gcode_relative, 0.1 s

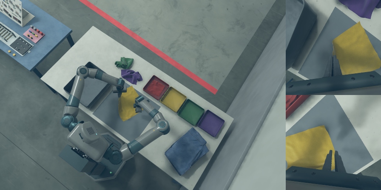R 543 -106 897, -14 1 -99, -73 -68 9, 11. L 570 129 894, -13 1 -99, 66 -74 -9, 2. Base. Camera 41 -405 2976, 31 16 -94, 57 -82 5

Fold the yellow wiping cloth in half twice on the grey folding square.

T1 G91 G1 X-5.4 Y1.0 Z-0.1 A0.5 B-0.7 C3.7 S16.0
T2 G91 G1 X-6.0 Y6.2 Z-3.2 A-0.2 B-0.8 C-1.5 S0.0
